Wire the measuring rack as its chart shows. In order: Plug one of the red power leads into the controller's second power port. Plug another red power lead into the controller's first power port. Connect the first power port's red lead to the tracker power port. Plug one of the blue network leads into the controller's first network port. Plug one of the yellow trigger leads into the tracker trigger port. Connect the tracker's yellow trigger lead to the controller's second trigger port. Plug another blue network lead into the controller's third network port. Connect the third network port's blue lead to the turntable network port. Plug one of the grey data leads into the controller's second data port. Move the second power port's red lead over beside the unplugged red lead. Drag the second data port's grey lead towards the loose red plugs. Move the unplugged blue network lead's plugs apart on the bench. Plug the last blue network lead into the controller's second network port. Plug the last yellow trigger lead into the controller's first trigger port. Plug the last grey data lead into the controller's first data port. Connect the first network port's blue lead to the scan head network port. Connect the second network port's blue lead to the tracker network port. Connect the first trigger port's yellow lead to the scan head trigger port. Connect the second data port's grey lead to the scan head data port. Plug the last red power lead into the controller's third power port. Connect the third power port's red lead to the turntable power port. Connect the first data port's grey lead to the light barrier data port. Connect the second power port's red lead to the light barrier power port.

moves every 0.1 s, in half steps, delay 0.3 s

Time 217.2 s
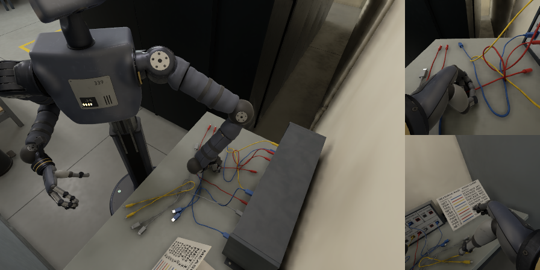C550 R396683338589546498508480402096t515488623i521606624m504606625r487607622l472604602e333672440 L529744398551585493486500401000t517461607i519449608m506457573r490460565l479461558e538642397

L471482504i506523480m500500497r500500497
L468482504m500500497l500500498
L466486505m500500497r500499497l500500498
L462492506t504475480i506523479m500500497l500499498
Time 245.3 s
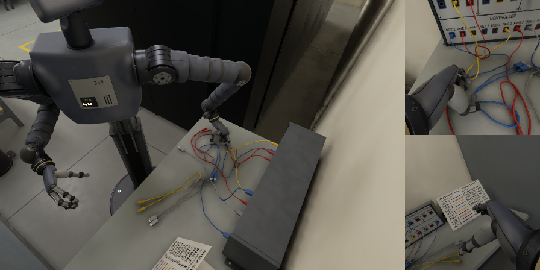C550 R396683338589546498508480402096t515488623i521606624m504606625r487607622l472604602e333672440 L528740432484586451405500532015t517475607i517432608m507456574r490459566l478461560e540632443

L480460480
L476456458
L475464434500498500500t501497500i501504500
L483482418500496500500t500498500i500503499m500500499l501500499
L489500411498496501500t501490496i502510495m500500497r500500498l501500498
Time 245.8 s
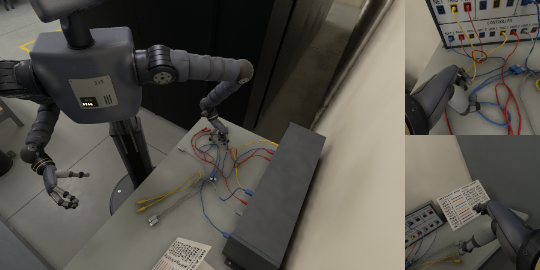C550 R396683338589546498508480402096t515488623i521606624m504606625r487607622l472604602e333672440 L525734429484586451405500531014t517474606i517432608m507456574r490460566l478461560e542629442

L492512409498494501500t500499500i500502499m499500500r500501500l501500500
L493514413500494500500t500494498i501507498m500500499r500500499l500500499
L495510429500496500500t500503502i499497503m500500502r500500501l500500501
L496506448500496500500m500500501
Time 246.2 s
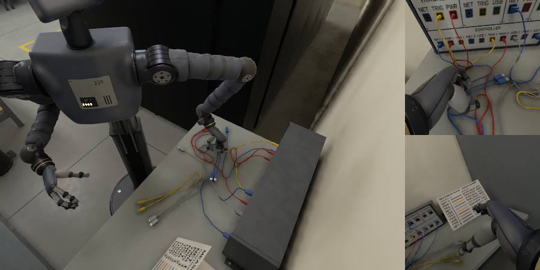C550 R396683338589546498508480402096t515488623i521606624m504606625r487607622l472604602e333672440 L522731413485586450404500529008t517470605i518437606m507456573r490460566l479461559e543625439

L498504471
L498502487t500501501
hold
hold
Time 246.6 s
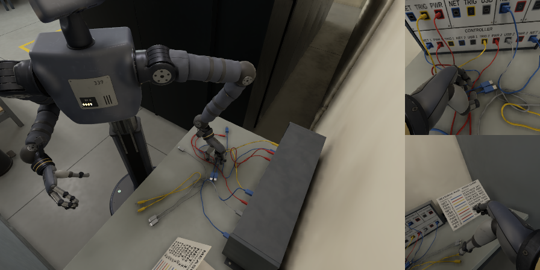C550 R396683338589546498508480402096t515488623i521606624m504606625r487607622l472604602e333672440 L521734397487585450403500525007t518469606i518438608m506456574r490460566l479461559e543628437

hold
L496516488t500498499i500502499
L492532476t500494498i501506498m500500498r500500498l500500498
L492536476t500498499i500502499m499500500r500499500l500500499
L494532485500502500500t500494498i501505498m500500498r500499498l500500498
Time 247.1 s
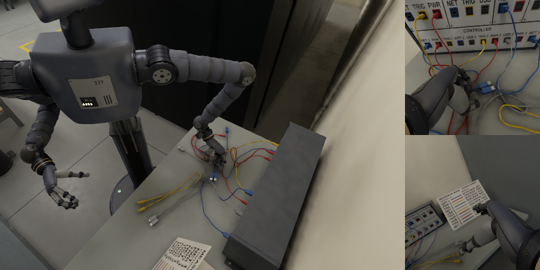C550 R396683338589546498508480402096t515488623i521606624m504606625r487607622l472604602e333672440 L521734396487586450403500525008t518469607i518437608m506456574r490460566l479461560e543629437

L495526494t500501500i500501500m500500501r500500501l500500501
L498520497t500498499i500504499m500500499r500500499l500500499
L500512500t500503502i499497502m500500502r500500501l500500502
L500506500r500500501
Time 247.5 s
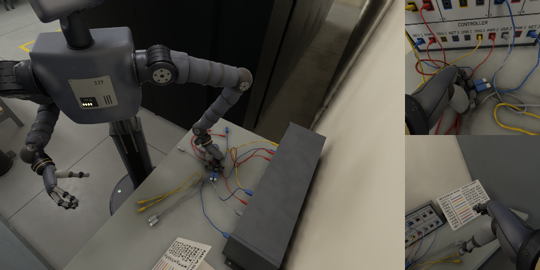C550 R396683338589546498508480402096t515488623i521606624m504606625r487607622l472604602e333672440 L519740392487585450403500525002t518466605i518440607m506457573r490460565l479461558e541636437

Li499495503
Lt500497500i500501502
L502504499t500495500i500502502
Li500503502
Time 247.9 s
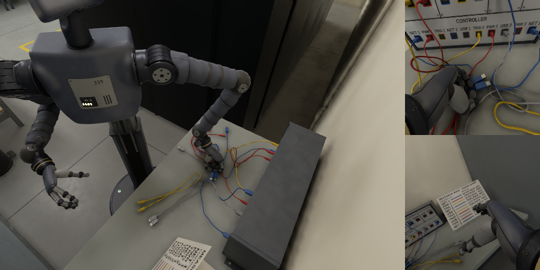C550 R396683338589546498508480402096t515488623i521606624m504606625r487607622l472604602e333672440 L519744391487585450403501526001t518466606i519442606m506457574r490460565l478461559e540638437

Lt500497500i500503501
Lt500498500i500503501
Lt500498498i500502499l501500499
Lt501488492i502512493m500500497r500500498l501500498
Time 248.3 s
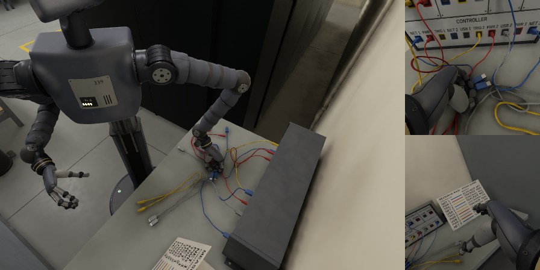C550 R396683338589546498508480402096t515488623i521606624m504606625r487607622l472604602e333672440 L519744391487585450403501526000t518462606i519445607m506457574r490460566l478461560e540638437

Lt503479485i504519486r500500497l501500497
Lt504476483i505521484m500500497
Lm500500497r500500497l501500497
Lt504476482i505522483m500500497r500500497
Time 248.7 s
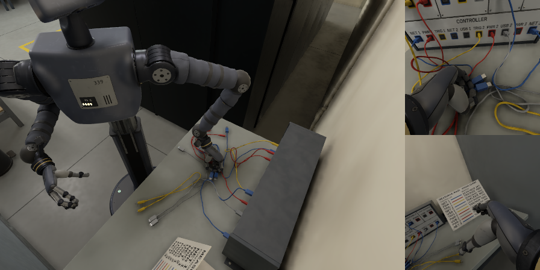C550 R396683338589546498508480402096t515488623i521606624m504606625r487607622l472604602e333672440 L519744391487585450403501526000t518462606i519446607m506457574r490460565l479461559e540638437

Lm500500497l500500498
Lm500500497r500500497l500500498
L497504500
L491504502t504475481m500500497r500499497l500499498
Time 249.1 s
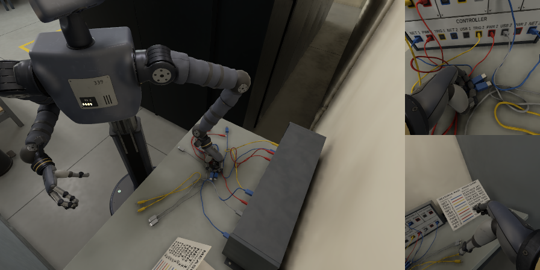C550 R396683338589546498508480402096t515488623i521606624m504606625r487607622l472604602e333672440 L519744391487585450403501526000t517462607i519446607m506457570r490460562l479461556e540638437

L482502503
L479498506
L481490504i505523482m500499498r499499498l500499498
L485484504
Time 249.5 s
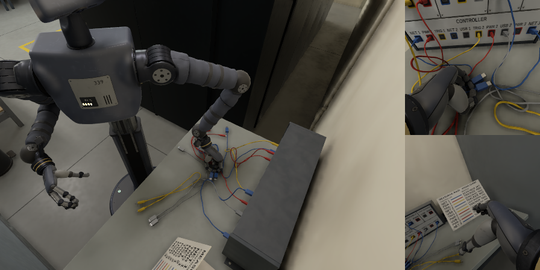C550 R396683338589546498508480402096t515488623i521606624m504606625r487607622l472604602e333672440 L518744391487585449403501526000t517462607i519447608m506457565r490459558l479460553e540638437

L491484504t504478484i505520485m500499498
L492490503t503481488i504517488m500499498r500499498l500499499
L496494501t502485491i503513491l500499499
Lt502486492r500498499
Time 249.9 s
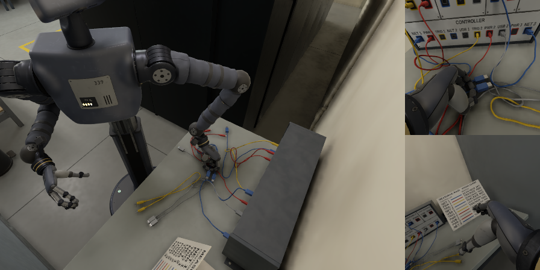C550 R396683338589546498508480402096t515488623i521606624m504606625r487607622l472604602e333672440 L515742392487585450403500526000t517462607i519447609m506456563r490458557l478459551e540638437

Lt502486491
hold
hold
L488480501500506500500
L474462505500514500500
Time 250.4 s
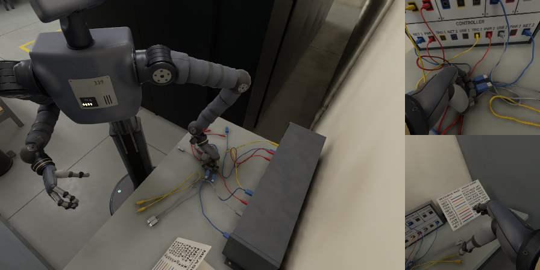C550 R396683338589546498508480402096t515488623i521606624m504606625r487607622l472604602e333672440 L514740392487585450403500526000t517462608i519447609m506455562r490457555l478458550e540638437

L454470509500524500500
L437490512500532500500t502485490i503514490m500500501r500500501l500500501
L426502515500536500500t502486491i503513491
L425506516498538501500e492522499
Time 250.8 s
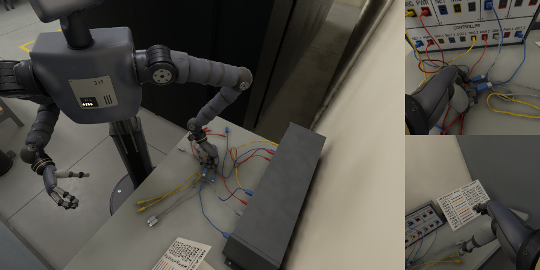C550 R396683338589546498508480402096t515488623i521606624m504606625r487607622l472604602e333672440 L510735393483586451405500533000t517462608i519447609m506455561r490456555l478458550e541635438

L423510517498538501500
L428514517500536500500
L444520515500528500500
L463528510500518500500
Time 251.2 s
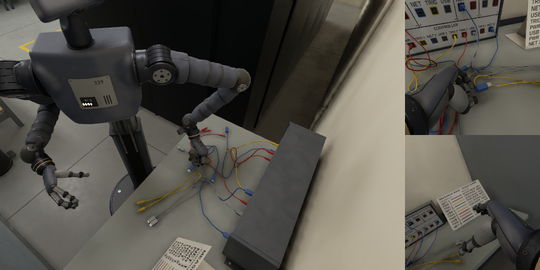C550 R396683338589546498508480402096t515488623i521606624m504606625r487607622l472604602e333672440 L494736397471585457418500557000t517462608i519447609m506455562r490457556l478458551e540637438

L482530506500508500500
L494528502i503513492
L500518500t502492494i502507494m500500502r500501501l501501502
Lt501502499i500495498m500501507r500501503l501501503
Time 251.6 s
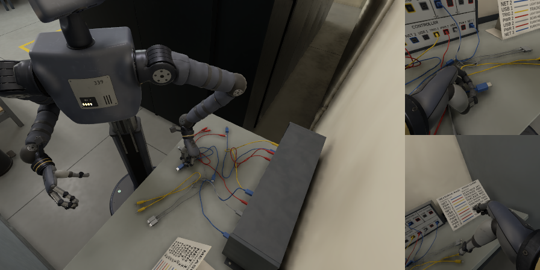C550 R396683338589546498508480402096t515488623i521606624m504606625r487607622l472604602e333672440 L483741400464586463429501571000t517462608i519447609m506455562r490457556l478458551e537643439

Lt500510499i498488499m500500508r500504507l501503507
Lt499512500i498486500m500502508r500502508l500501504
Li498490501m500500505
Lt500504500i500497500m500500502l500500502
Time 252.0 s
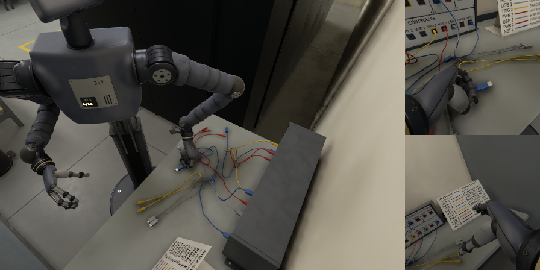C550 R396683338589546498508480402096t515488623i521606624m504606625r487607622l472604602e333672440 L482744400464585463430501571000t518462606i520445607m506456567r490458558l478459553e536646439

Lm500500502r500500502
Lr500500501
Lt500499500l501500501
hold
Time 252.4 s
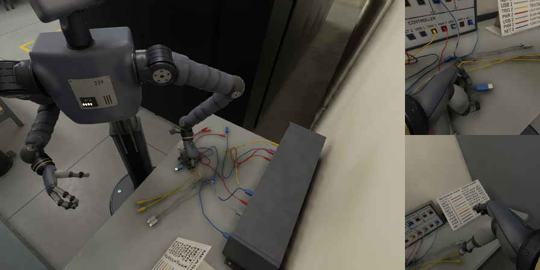C550 R396683338589546498508480402096t515488623i521606624m504606625r487607622l472604602e333672440 L482744400464586463430501571014t517473606i517433608m506456573r490460565l478460558e536646439

hold
hold
hold
L509472508
L521442514500498500500t500502500i499499500
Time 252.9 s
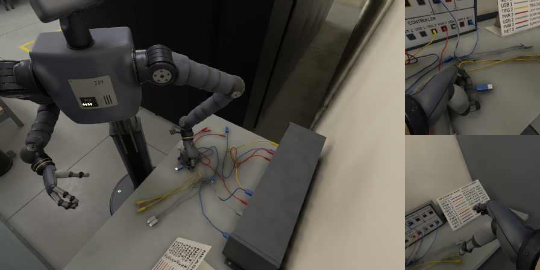C550 R396683338589546498508480402096t515488623i521606624m504606625r487607622l472604602e333672440 L482744400464586463429501571013t517473606i518433608m506457574r490460566l479460559e536646439

L542426506500490500500
L562428493498478501500
L589452486500468500500i500499500
L608482481500462500500
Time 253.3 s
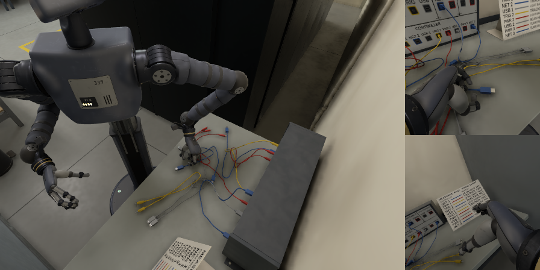C550 R396683338589546498508480402096t515488623i521606624m504606625r487607622l472604602e333672440 L486736402464586463428500570013t517473606i517433608m506457574r490460566l479460559e538641439

L616504478500454500500
L610518477500450500500
L586522481500458500500
L558520487500470500500
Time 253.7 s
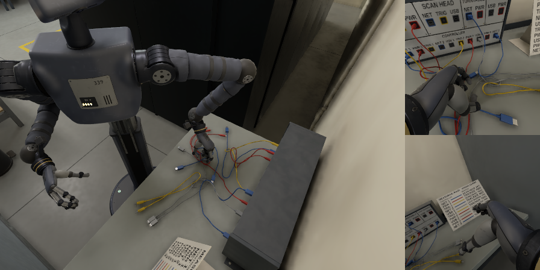C550 R396683338589546498508480402096t515488623i521606624m504606625r487607622l472604602e333672440 L507727398475586455413500550015t517474606i517432608m506457574r490460566l479460559e544626438

L534512492502482499500
L515506496502492499500
L504502499
hold
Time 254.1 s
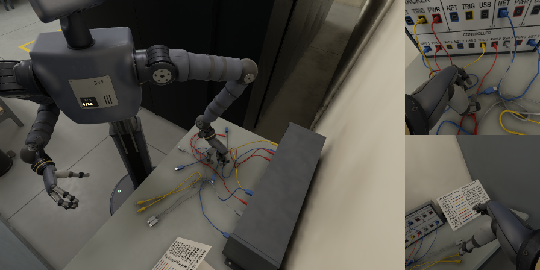C550 R396683338589546498508480402096t515488623i521606624m504606625r487607622l472604602e333672440 L524732394487585450403500524015t517474606i517432608m506457574r490460566l479460559e544625436

L500500500
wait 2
L492510483500502500500
L485522466500506500500
L482528459500506500500
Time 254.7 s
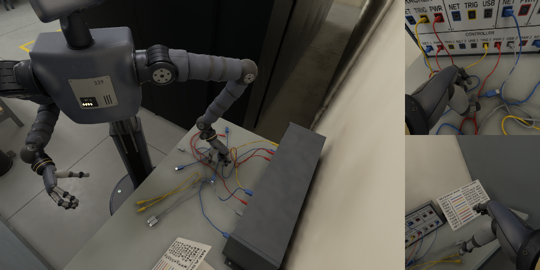C550 R396683338589546498508480402096t515488623i521606624m504606625r487607622l472604602e333672440 L525732394489586450403500522015t517474606i517432608m506457574r490460566l479460559e544625436

L483528460500506500500
L485528466500506500500
L490526473499506498500
L492524483
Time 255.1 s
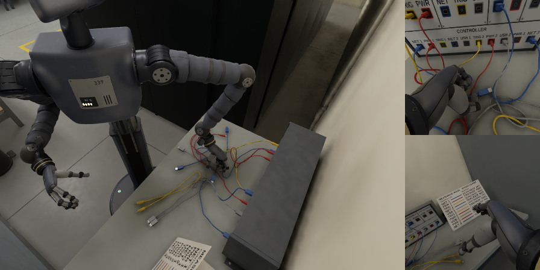C550 R396683338589546498508480402096t515488623i521606624m504606625r487607622l472604602e333672440 L522737387487586450403500526015t517474606i517432608m506457574r490460566l479460559e543630436

L496520491e496518491
L498512497
hold
hold
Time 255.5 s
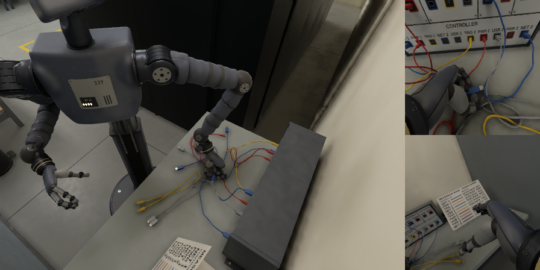C550 R396683338589546498508480402096t515488623i521606624m504606625r487607622l472604602e333672440 L520742382486585450404501529015t517474606i517432608m506457574r490460566l479460559e541637435

Lt500496500i500504500
Lt500495500i500505500
hold
Li501505500
Li501505500
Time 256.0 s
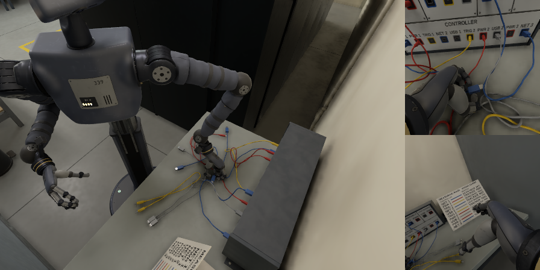C550 R396683338589546498508480402096t515488623i521606624m504606625r487607622l472604602e333672440 L520743382486586450404501529014t517474606i517432608m506457574r490460566l479460559e541638434

Lt500498500i500505500
Lt500497500i500501500
Lt501492496i502509495m500500499r500500499l500500499
Lt502483490i504518489m500500497r500500497l500500498
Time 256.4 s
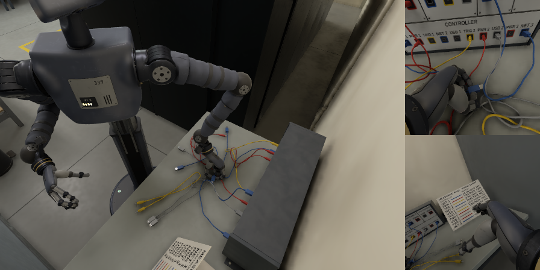C550 R396683338589546498508480402096t515488623i521606624m504606625r487607622l472604602e333672440 L520743382486586450404501529007t517469607i518439608m506457574r490460566l479460559e541638434

Lt503476485i505524483l500500497
Lm500500497r500500497
Lm500500497r500500497l501499498
Lt503475484i505524483m500500497r500500497l501499498
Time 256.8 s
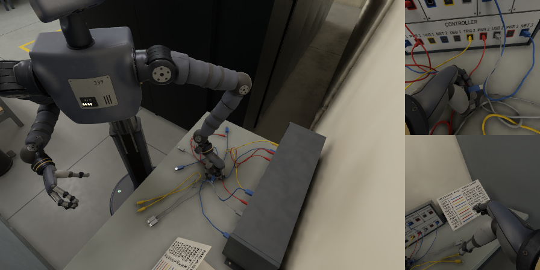C550 R396683338589546498508480402096t515488623i521606624m504606625r487607622l472604602e333672440 L520743382486586450404501529004t517468606i519440608m506457573r490460565l479460558e541638434

Lm500500497r500500497l501499498
hold
L501498502i505525482m500500497r500499497l500500498
L503478510
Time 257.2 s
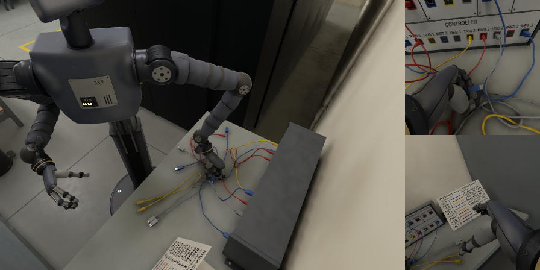C550 R396683338589546498508480402096t515488623i521606624m504606625r487607622l472604602e333672440 L520743382486586450404501529004t518468607i518440609m507456569r490460561l479460555e541638434

L506458518500498500500t503475483m500500497r500499497l500500498
L503450518500486500500
L498452511500472500500
L492462506498458501500m500499498r499499499l500499499
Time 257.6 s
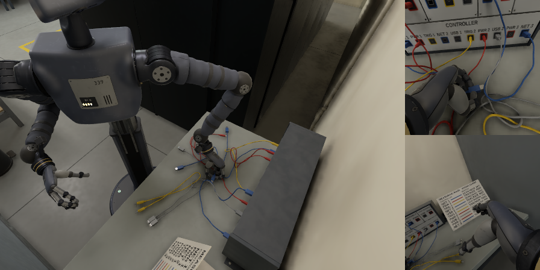C550 R396683338589546498508480402096t515488623i521606624m504606625r487607622l472604602e333672440 L520741383486586450404501529004t518468607i518441609m507456566r490459558l479459553e541637434

L491474502498448501500
L490482497497444500500
L490486497499446498500
L493492498500456500500e482542506
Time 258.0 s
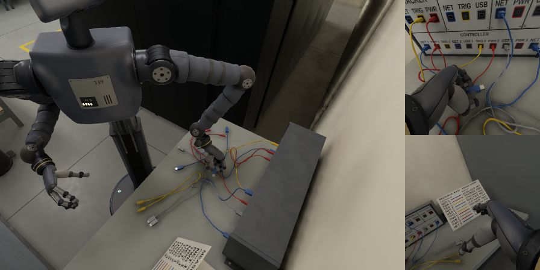C550 R396683338589546498508480402096t515488623i521606624m504606625r487607622l472604602e333672440 L520731386495585448400501510004t518467607i519441609m507456564r490459557l479459551e543632435

L496498495500470500500e474540535
L500500497500476500500e463542558
L503498500500476500500e457542560
L502496499499474498500e451546554
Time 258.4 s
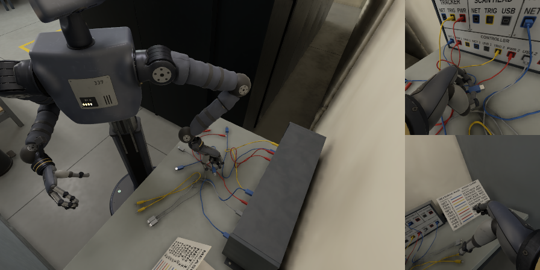C550 R396683338589546498508480402096t515488623i521606624m504606625r487607622l472604602e333672440 L519728385515585449404500472004t518467607i519440609m507455562r490458556l478458551e540641434

L504498492499464498500e426568558
L513498490499450498500e402586553
L547496492499446498500e395582543
L585496494499452498500e402568526
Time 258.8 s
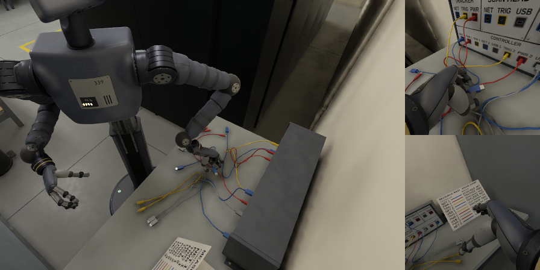C550 R396683338589546498508480402096t515488623i521606624m504606625r487607622l472604602e333672440 L520728385523585453410500457004t518467607i519441609m507455562r490458556l478458551e531650446

L612498496500462500500e420554510
L623498498500472500500e441546491
L618500501500482497500e454540479
L602504503501488494500e464536472
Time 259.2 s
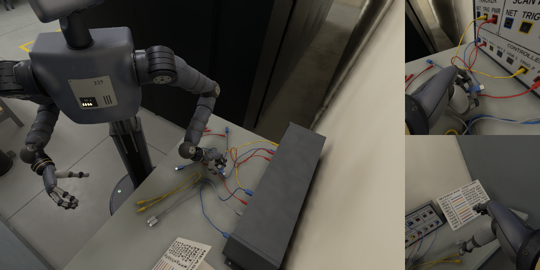C550 R396683338589546498508480402096t515488623i521606624m504606625r487607622l472604602e333672440 L527727384538585463430500428004t518467607i519441609m507455562r490458556l478458551e510667456

L580508507502492493500e474526472
L559508509502496493500e483518478
L535504504502498496500e486514485
L517502500e489510488
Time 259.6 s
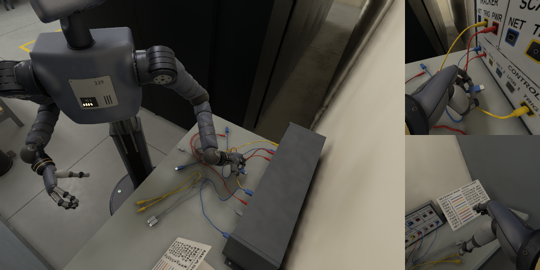C550 R396683338589546498508480402096t515488623i521606624m504606625r487607622l472604602e333672440 L555728385545585473446501416004t518467607i519440609m507455562r490458556l478458551e499675452

Le494506495
L503500498499500498500t503474482i505526480r500499499
L500498497
hold
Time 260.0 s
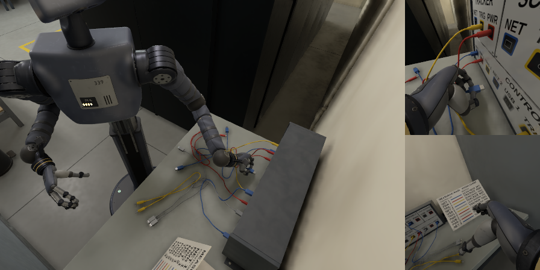C550 R396683338589546498508480402096t515488623i521606624m504606625r487607622l472604602e333672440 L563730387547585476449504414004t518467607i519440609m507455562r490458556l478458551e495679449

hold
L517500492503500500500e498508481
L531500484504498502500e497516462
L531500482e497516462
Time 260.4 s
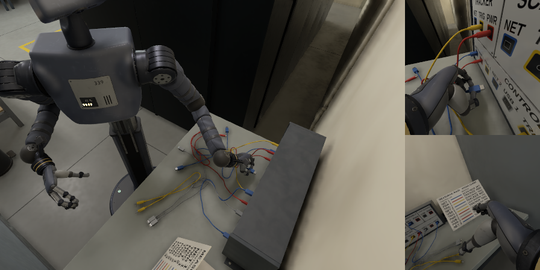C550 R396683338589546498508480402096t515488623i521606624m504606625r487607622l472604602e333672440 L564730387548584475449504414004t518467607i519440610m507455562r490457556l478458551e495679449

L522500486e495512474
L516498491e493508480
L511498494e492508483
L510498493e492508483
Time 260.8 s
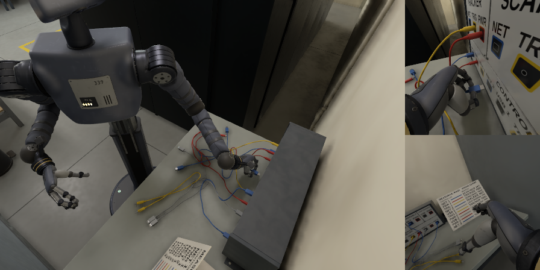C550 R396683338589546498508480402096t515488623i521606624m504606625r487607622l472604602e333672440 L568730385547585477449505414004t518467607i519440610m507455562r490457556l478458551e495681443

L510500493e494508482
L508500494e496504488
hold
hold
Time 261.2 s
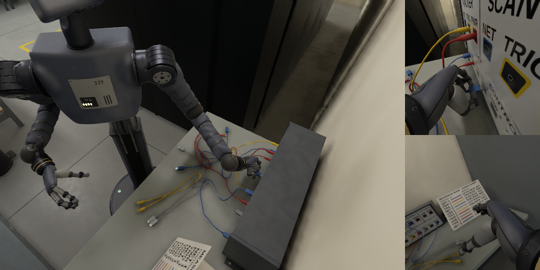C550 R396683338589546498508480402096t515488623i521606624m504606625r487607622l472604602e333672440 L571730383547585477450505414004t517467607i519440610m507455562r490457556l478458551e493683439

hold
hold
hold
hold
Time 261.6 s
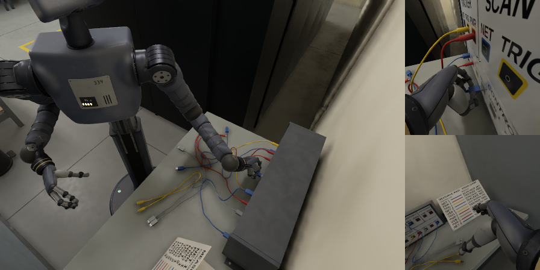C550 R396683338589546498508480402096t515488623i521606624m504606625r487607622l472604602e333672440 L572730382547585478450505414004t517467607i519440610m507455562r490457556l478458551e492684438

L507498490
L508498484e496506481
L510498483e489510476
L510498483e490510477
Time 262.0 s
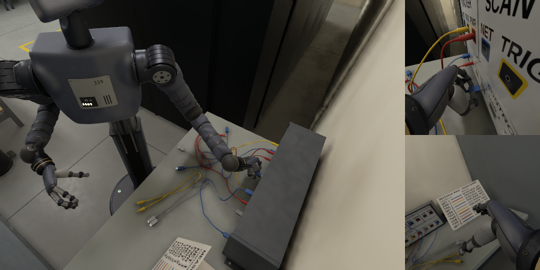C550 R396683338589546498508480402096t515488623i521606624m504606625r487607622l472604602e333672440 L572730382547585478450505414004t517467607i519440610m507455562r490457556l478458551e492684438

L511498482e495508476
L513500480e495506476
L516500478t506475484i506527480e496504475
L516498478e498504477
